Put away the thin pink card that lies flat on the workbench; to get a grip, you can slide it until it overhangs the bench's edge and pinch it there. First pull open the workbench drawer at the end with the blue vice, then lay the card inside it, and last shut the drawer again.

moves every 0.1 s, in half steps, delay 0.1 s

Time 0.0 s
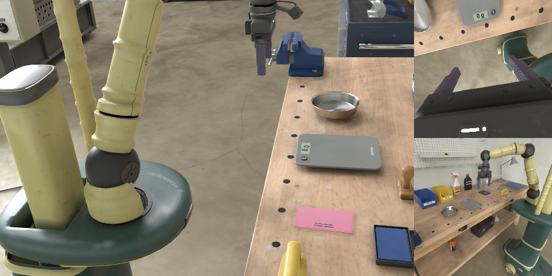C530 R531629551499600500478500402110e471560501

hold
R495516510500500494500
R488540525497500484500
R480562539494500476500
R477578546492500470500
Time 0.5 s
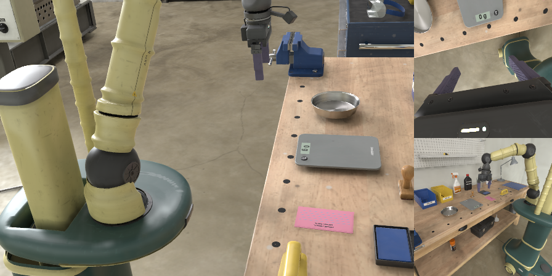C530 R529635555507600499478500402110e469560503

R477586550492500466500
R477584552494500466500
R481582549494500466500
R485582545492500464500
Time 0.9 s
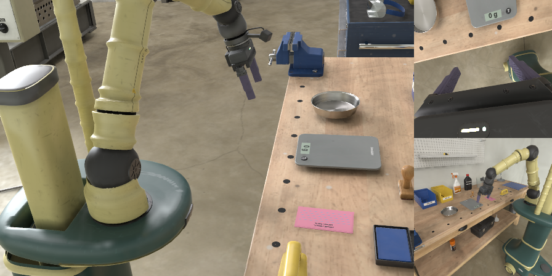C530 R525651564528596494478500402110e463563513

R489586547492500464500
R491588551494500464500
R495586550494500464500
R497584546492500464500e444592594
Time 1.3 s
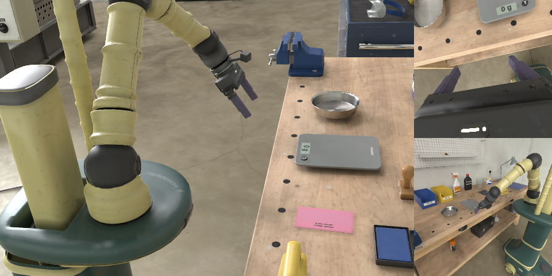C530 R523672576554583488478500403110e453574532

R505586544492500462500e463600585
R515590543492500462500e481610577
R523590543492500464500e494620570
R525586543494500464500e506622560
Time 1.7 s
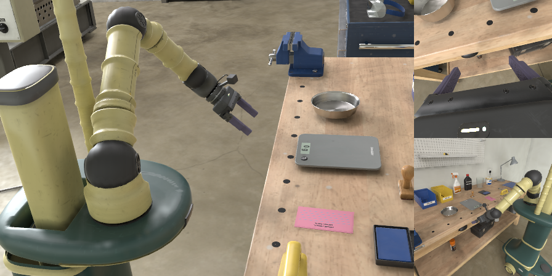C530 R524691586574565483478500403110e445596551

R530582538494500464500
R534578536494500466500
R534570532494498470500
R536562526494498472500
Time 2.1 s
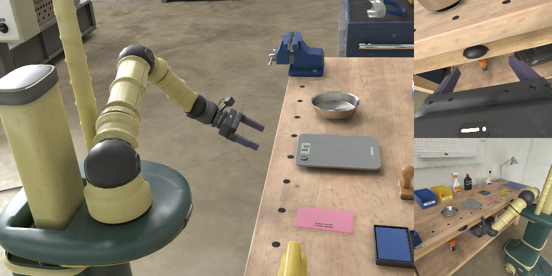C530 R531709594588543480477500403110e445624562

R535552520494500476500
R531546516495500480500
R523530511497500488500
hold
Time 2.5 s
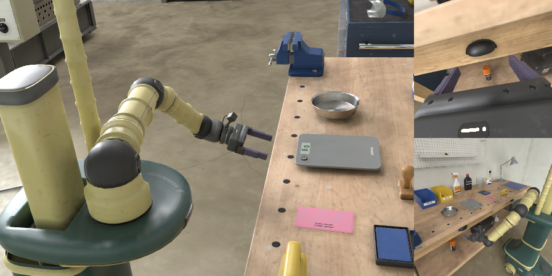C530 R537720598594528478478500403110e448649565

R502500500500500498500
hold
hold
R514500495
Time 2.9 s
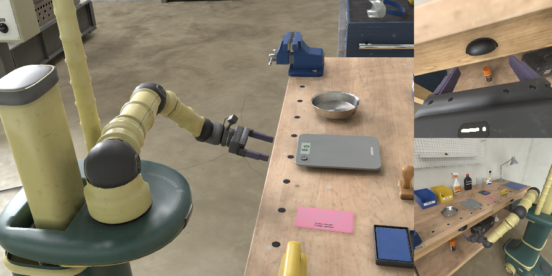C530 R538721599594526478477500403110e449653564

R535502490
R549506487
R552506491
R548504493
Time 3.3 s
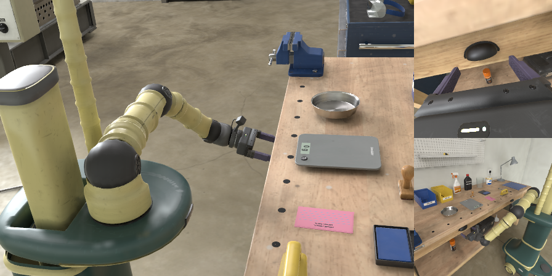C530 R546722596594526478477500403110e453654564

R542504491
R534502492
R528500494
R518500497
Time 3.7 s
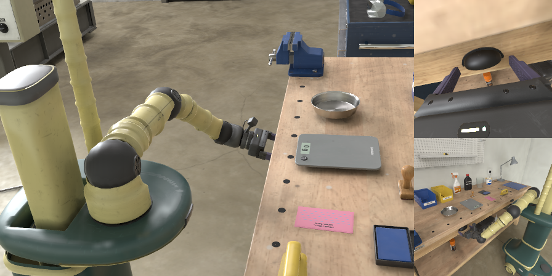C530 R554723595594526478477500403110e460657563

R508500497
hold
hold
R500498500500500500460
R500498500500500500460
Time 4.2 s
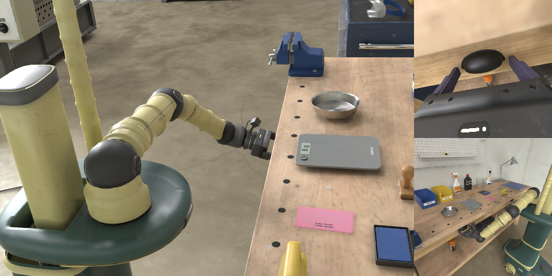C530 R556723595594526478478500403110e461657562

R500500500500500500460
R500500498500500500460
R500500498500500500490
R488500501500500500490
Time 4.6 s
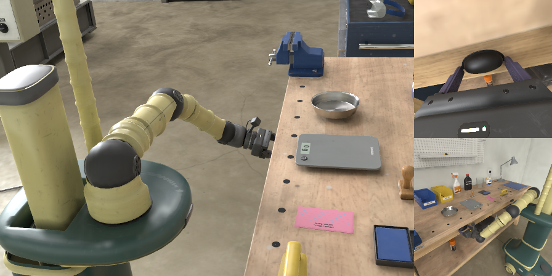C530 R556723595594526478478500403092e461657562

R472498506500500500490
R447500511
R421500519
R403502524e448488507
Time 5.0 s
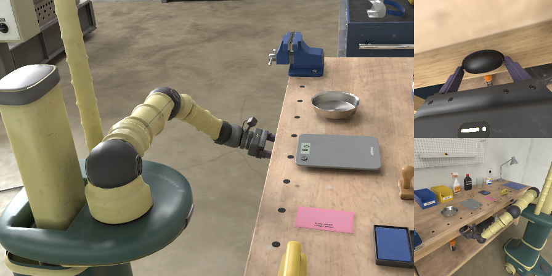C530 R552723596594526479478500402092e459656563

R393502525
R391502525
R389502527
R395502525e452494501
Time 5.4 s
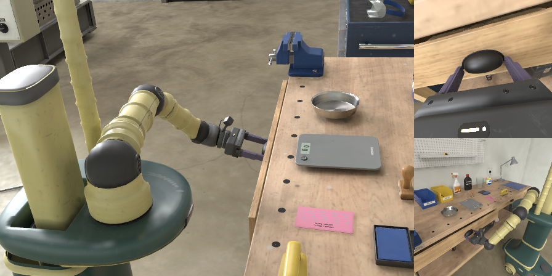C530 R532723600594526479478500402092e447654564

R403502522e468490500
R411502522e482490499
R419502521e494496500
R427500519e496496500
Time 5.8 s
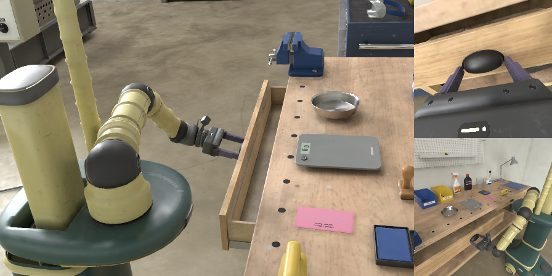C530 R514723604594525479478500402092e440653565

R435500516e496498500
R443500516e494500498
R449500515e496504498
R463500512e498506500
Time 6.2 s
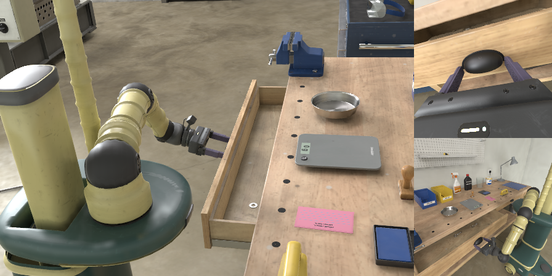C530 R503723607594525479478500402092e440653565

R477500510
hold
hold
R500500500500500500500
hold
